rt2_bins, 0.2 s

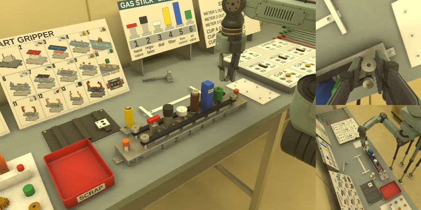R 626 -198 109, 0 0 -100, -43 -90 0, 22. Base. Camera 96 460 526, 69 -47 -55, -58 -81 -4

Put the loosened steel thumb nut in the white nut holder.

0 136 106 125 128 127 41 228 128 128 128
